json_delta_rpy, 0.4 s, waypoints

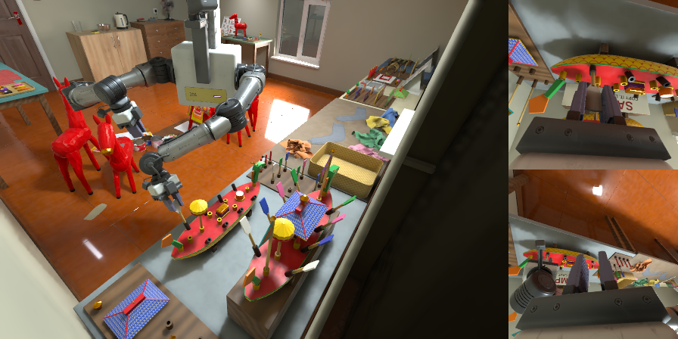R 473 -158 1080, -13 24 -96, -99 -14 10, 20. L 663 29 906, 24 43 -87, -86 50 1, 23. Base. Camera 1232 347 1552, -78 -6 -62, -11 99 4

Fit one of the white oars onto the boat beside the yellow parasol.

{"right": {"position": {"x": -0.2, "y": 0.4, "z": -0.2}}, "left": {"position": {"x": 0.1, "y": 0.4, "z": -0.4}, "rotation": {"roll": 0.2, "pitch": 0.0, "yaw": 0.1}, "grip": 0.43}, "base": {"forward": -0.1, "left": -0.3, "turn_left": 0.0}}
